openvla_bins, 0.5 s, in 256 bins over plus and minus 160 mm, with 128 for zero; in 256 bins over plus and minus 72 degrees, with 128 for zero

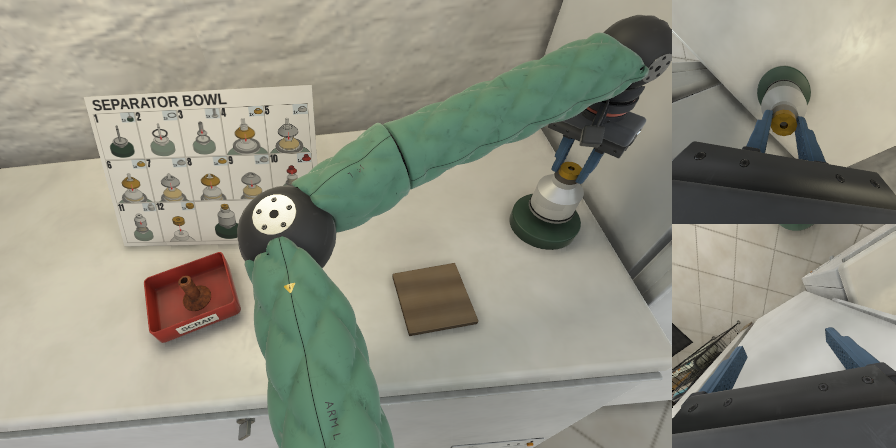R 721 31 444, 8 62 78, -97 -14 21, 110. L 399 -93 684, 8 62 78, -69 -53 49, 32. Camera 662, -8 -62 -78

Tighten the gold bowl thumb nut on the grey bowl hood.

128 128 128 128 128 128 255 128 128 128 136 191 207 0
